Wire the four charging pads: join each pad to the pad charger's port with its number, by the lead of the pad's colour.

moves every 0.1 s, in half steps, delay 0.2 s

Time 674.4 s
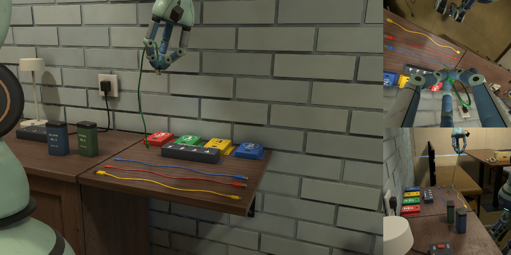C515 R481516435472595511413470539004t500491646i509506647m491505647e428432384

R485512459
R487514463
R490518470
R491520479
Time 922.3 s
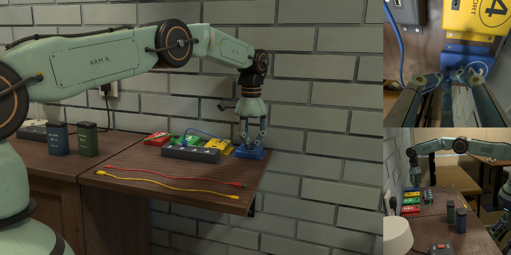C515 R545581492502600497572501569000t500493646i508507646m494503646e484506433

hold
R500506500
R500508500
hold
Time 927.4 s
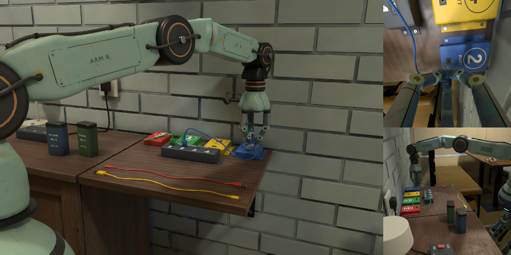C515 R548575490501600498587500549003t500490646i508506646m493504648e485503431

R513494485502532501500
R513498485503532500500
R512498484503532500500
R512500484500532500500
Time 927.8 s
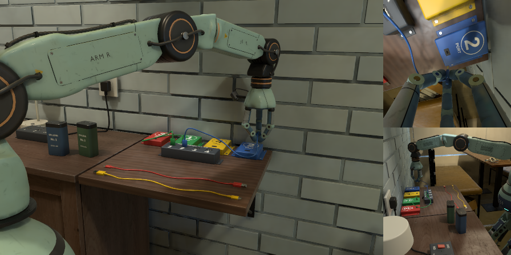C515 R551573486501600499597500526003t500490646i508506646m493504648e487501429

R513500485500534500500
R513502485500532500500
R513502485500532500500
R512504484500532500500
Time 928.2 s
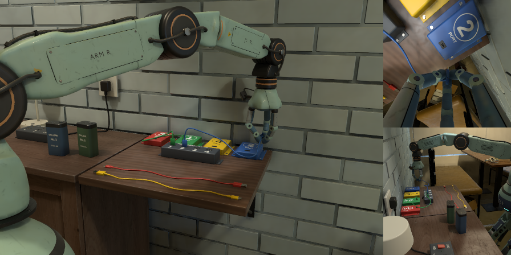C515 R554573483501600500600499501003t500490646i508506646m493504648e488500427

R512504484500532500500
R512504484500532500500
R509504484500532500500
R509504484500532500500
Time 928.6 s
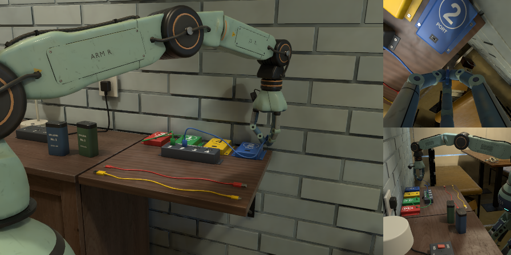C515 R557574479500600500597500476003t500490646i508506646m493504648e489500426

R509504484500532500500
R509506484500532500500
R507508483500532500500
R507508483500532500500
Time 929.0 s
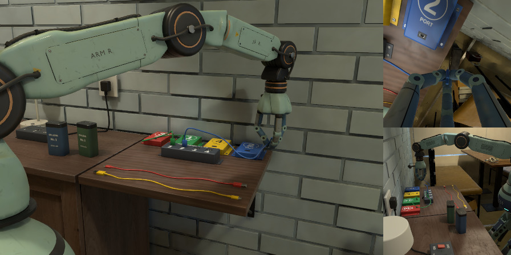C515 R559575476500600500588500453003t500490646i508506646m493504648e490499424

R506508485500532500500
R505508486500532500500
R504508488498532499500
R504510488498532499500
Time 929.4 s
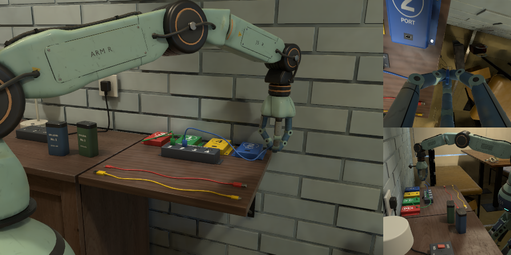C515 R560577472500600500574500432003t500490646i508506646m493504648e491498422

R502512487500532500500
R502514487500532500500
R502516487500532500500
R502518487500532500500
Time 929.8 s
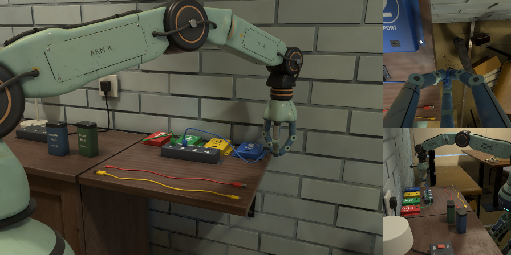C515 R561579469500600499554499416003t500490646i508506646m493504648e491497422

R501518488500532500500
R501520491500532500500
R500524490500532500500
R500526490500532500500
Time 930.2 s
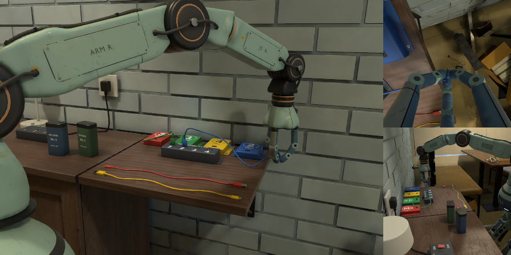C515 R561583467500600499532499405003t500490646i508506646m493504648e492497421

R500528493501528498500
R498532496500522500500
R497536498500518500500
R497538498500514500500
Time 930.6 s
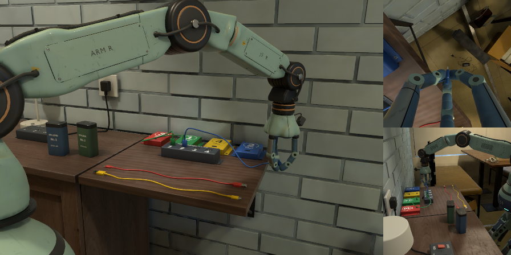C515 R561589465500600500510500401003t500490646i508506646m493504648e493498421

R498530499500510500500
R497522500500508500500
R497512500
R500504500
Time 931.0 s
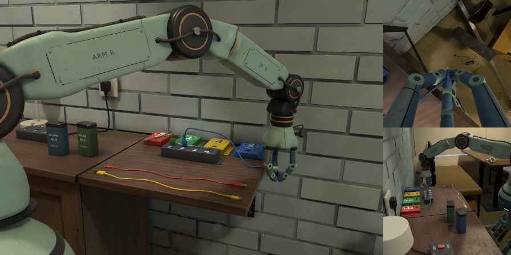C515 R561597465500600499500499400003t500490646i508506646m493504648e493501421

hold
hold
Rt500503499i497497499
Rt500501500i499499500
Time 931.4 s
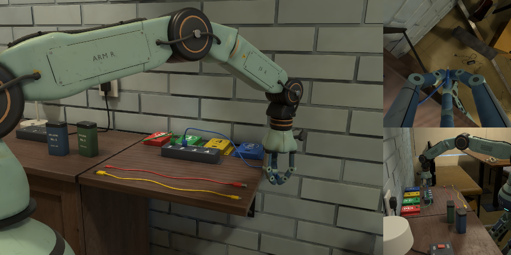C515 R560598465500600499499499400003t500490646i508506646m493504648e493502421

Rt500499500i501500500m499501500
Rt500497500i503501500m497502500
hold
hold
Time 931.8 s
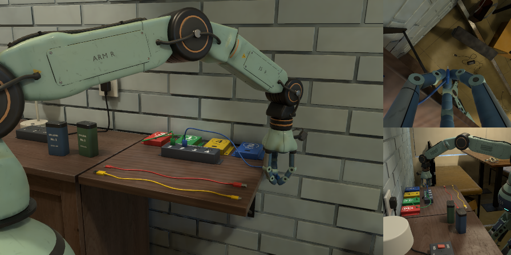C515 R560598465500600499499499400006t500488646i509507647m493504648e493502421

Rt500501500m496502500
Rt500501500i500499499m497502499
Rt500500501i500499500m498501499
Rt500499500
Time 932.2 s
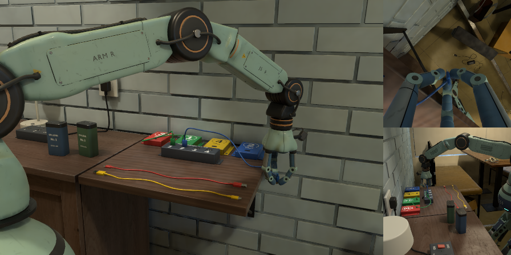C515 R560598465500600499499499400010t500488646i511508647m489506647e493502421

hold
hold
hold
hold
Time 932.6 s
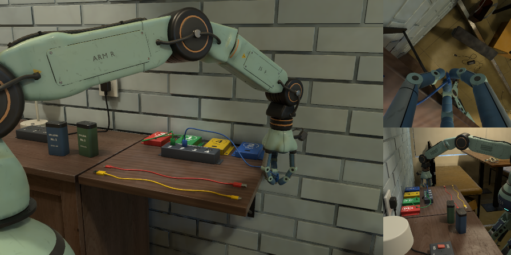C515 R560598465500600499499499400011t500487646i511507647m488507647e493502421

hold
hold
hold
hold
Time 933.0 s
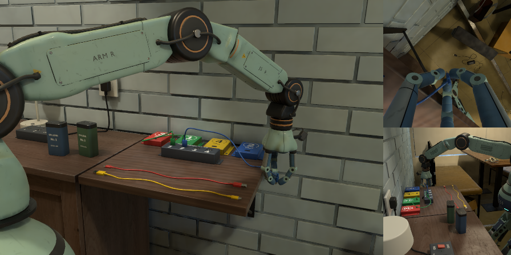C515 R560598465500600499499499400011t500487646i511507647m488507647e493502421

hold
hold
hold
hold
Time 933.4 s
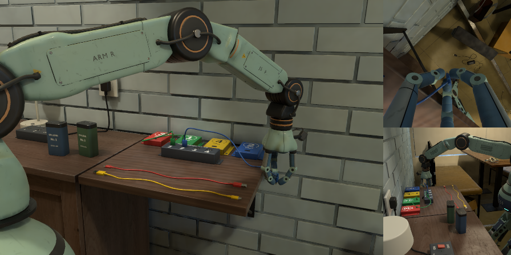C515 R560598465500600499499499400011t500487646i511507647m488507647e493502421

hold
hold
hold
hold
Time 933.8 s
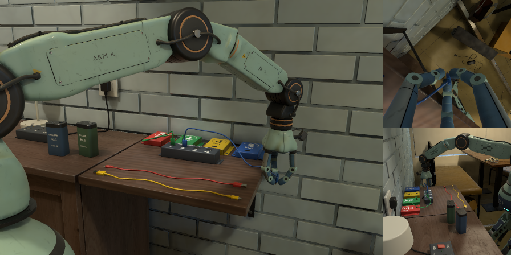C515 R560598465500600499499499400011t500487646i511507647m488507647e493502421

hold
hold
hold
hold
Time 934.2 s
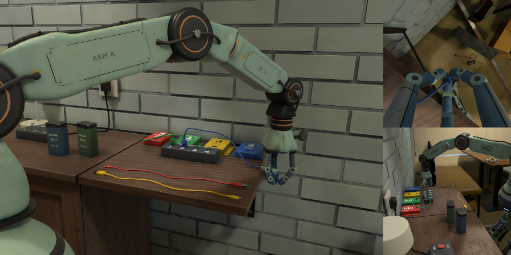C515 R560598465500600499499499400011t500487646i511507647m488507647e493502421

hold
hold
R501498496t500496500i504501500m497502500
R502498494
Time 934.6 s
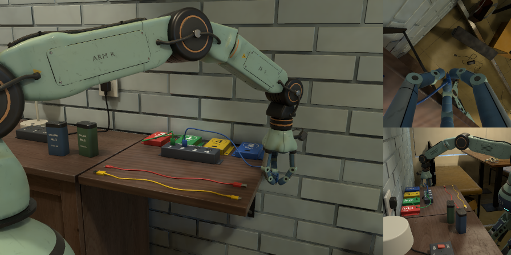C515 R560598465500600499499499400011t500487646i511507647m488507647e493502421

R502498497500494500500t500497500
R501498498500484500500
R501496498500476500500
R500496500500468500500
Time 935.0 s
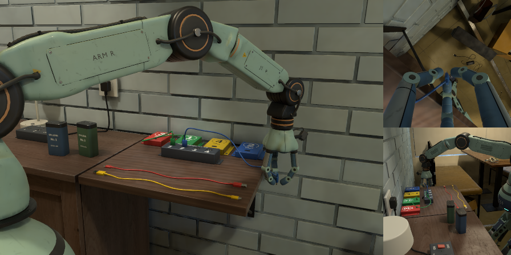C515 R561597464500600500505500400018t500483646i515508647m485508647e493501421

R500496500500466500500
R500496500500466500500
R500496500500468500500
R500498500500472500500
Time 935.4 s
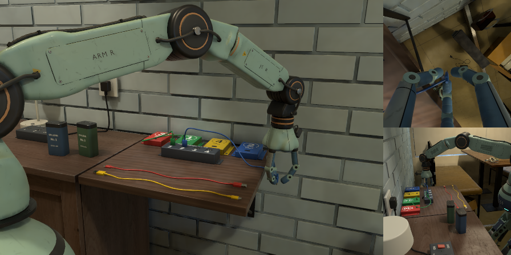C515 R561596464500600499529500404018t500483646i515508647m485509647e493500421

R500498500500480500500
R500498500500486500500
R500500500500492500500
R500500500
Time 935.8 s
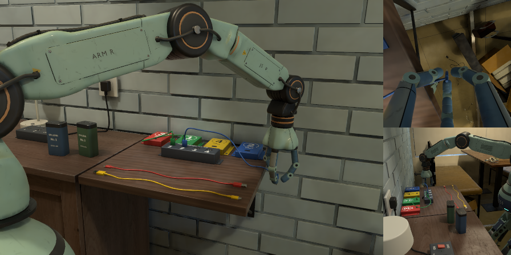C515 R561596464500600499545499411018t500483646i515508647m485509647e493500421

hold
hold
R498502499
R496502495
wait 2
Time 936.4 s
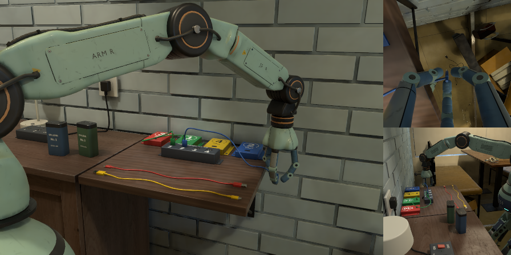C515 R561596463500600499546499411018t500483646i515508647m485509647e493499421

hold
Rt500503501i497499500m503498500
Rt500504500i496498499
Rt500504500i496498499
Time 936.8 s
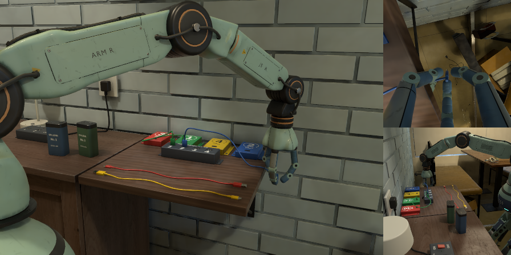C515 R560596463500600499546499411017t500484647i514508647m486508647e493499421

Rt500506498i495498498m503499500
Rt500506498i496498498m503499500
Rt500506498i496498498m503498500
Rt500505499
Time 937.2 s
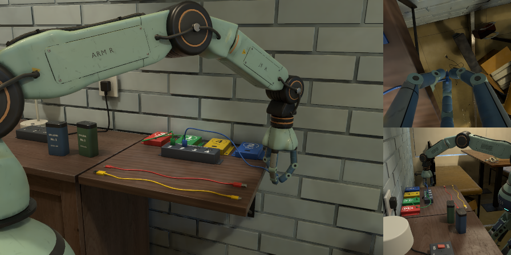C515 R560596463500600499546499411008t500489646i510506646m489507647e493499421

Ri496497499
Rm503497499
Rt500505499m503496499
Rt500506498m504496498
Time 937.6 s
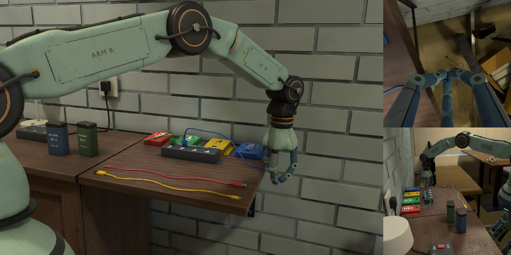C515 R560596463500600499546499411007t500491647i510507646m489507648e493499421

Rt500507497m505496497
hold
hold
hold
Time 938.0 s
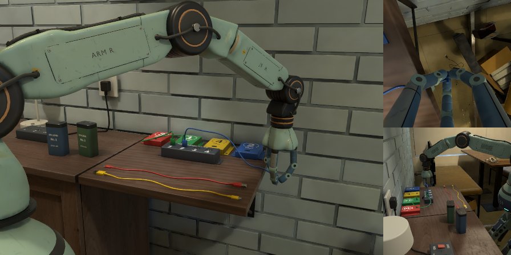C515 R560596463500600499546499411006t500492647i510507647m489506648e493499421

R500498500t500511494m505498498
Rt500514491m507498497
R500498500t500517488m509496495
Rt500518487
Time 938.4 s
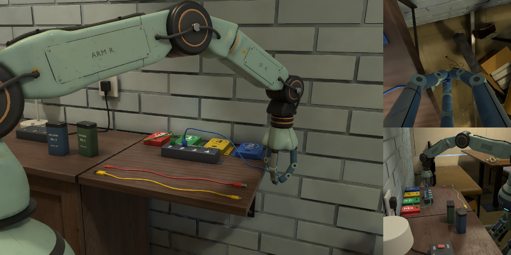C515 R560596463500600499546499411005t500494646i510508647m490507648e493499421

Rt500516489m509492494
Rt500513493m509490494
Rt500498502i498496499m500497500
Rt500496502i491490495
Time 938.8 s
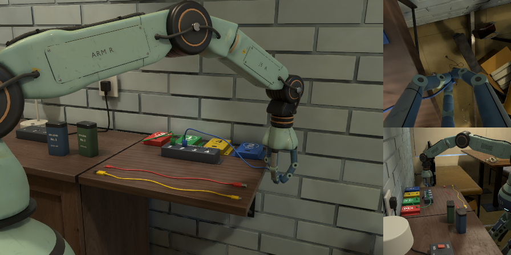C515 R560596463500600499546499411003t500501641i513510648m492507647e493499421

Rt500497501
hold
Rt500502498
Rt500504496i492493495
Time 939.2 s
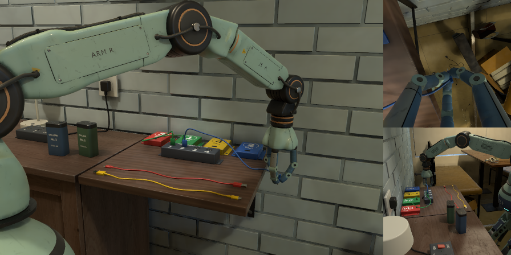C515 R560596463500600499546499411003t500496644i512506648m490506648e493499421

Rt500506495
Rt500508494i492492495
Rt500510494
hold
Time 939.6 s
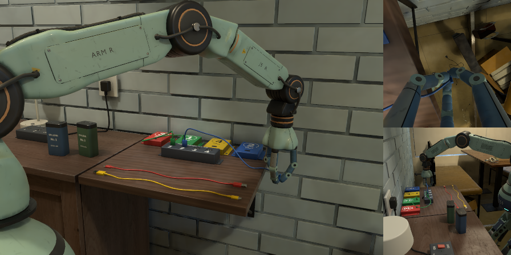C515 R560596463500600499546499411003t500497642i512506648m490506648e493499421

hold
Rt500498501i495495497m500500499
Rt500493502i492497498m501499499
Rt500490502i493498499
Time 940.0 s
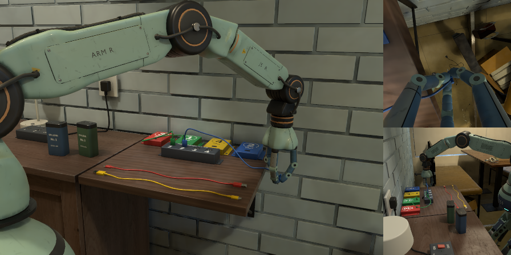C515 R560596463500600499546499411002t500498642i512506648m490506648e493499421

Rt500491501i492499499
Rt500497500i491498498m503499499
Rt500505498i492497497
Rt500508498i494496496m501500500
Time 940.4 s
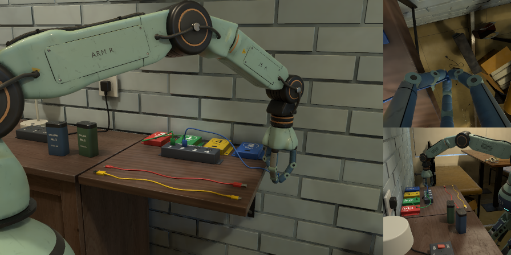C515 R560596463500600499546499411005t500487644i505505647m491505647e493499421

Rt500510498i500496498
Rt500510498i504496499
Rt500511496i508494499
Rt500513494i507493499m503498499
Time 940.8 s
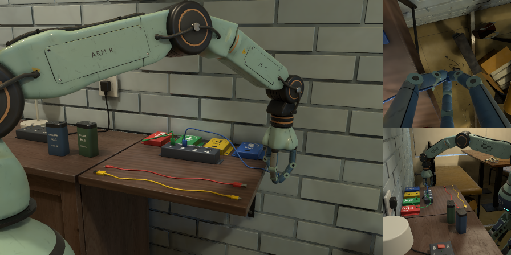C515 R560596463500600499546499411003t500492644i506507648m490506647e493499421

Rt500511492i503491497m503498498
Rt500508494i494490495m501498499
hold
Rt500492503m500498499
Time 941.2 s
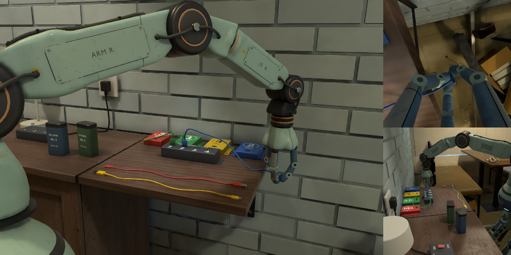C515 R560596463500600499546499411003t500500640i517501648m491507647e493499421

Rt500487505
Rt500486505
Rt500487505m501499500
Rt500497502
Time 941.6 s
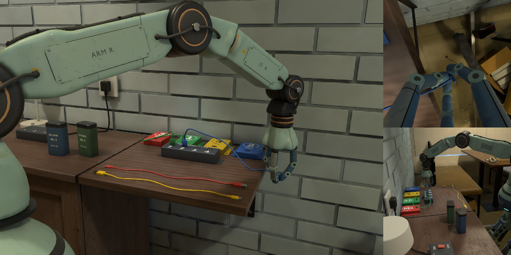C515 R560596463500600499546499411007t500490644i513497646m491505646e493499421

Rt500503501
Rt500506500
hold
hold
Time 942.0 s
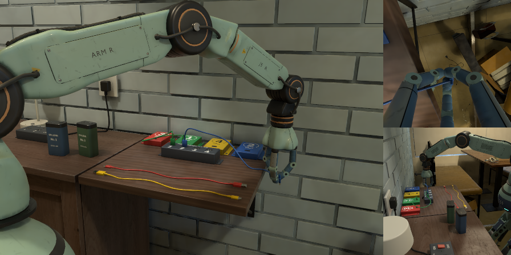C515 R560596463500600499546499411006t500487647i509497644m491505647e493499421

hold
hold
hold
Rt500494500i507508502m494504500
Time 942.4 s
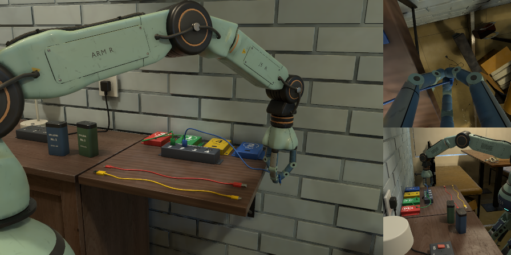C515 R560596463500600499546499411005t500488647i509497645m491505647e493499421

Rt500493500i509509502m492505500
Ri507511502
Ri503507501
hold
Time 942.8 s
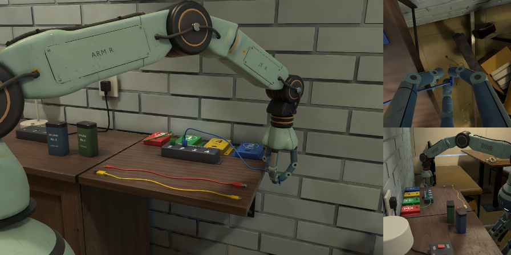C515 R560596463500600499546499411019t500482647i516506646m485509647e493499421

hold
hold
hold
hold
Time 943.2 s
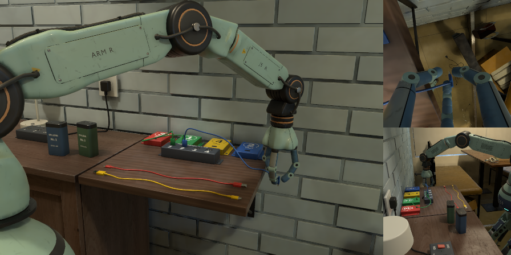C515 R560596463500600499546499411022t500481647i516509647m483510647e493499421

hold
hold
hold
hold
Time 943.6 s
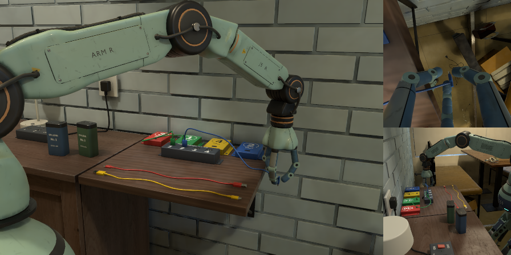C515 R560596463500600499546499411022t500481647i516509647m483510647e493499421

hold
R499500494500496500500
R498500489500492500500
R499500487500490500500
R499500487500490500500
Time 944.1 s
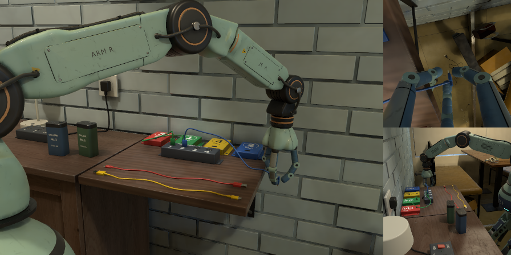C515 R560595462500600500548499413022t500481647i516509647m483510647e493497420

R501500488500492500500
R499500487500492500500
hold
hold
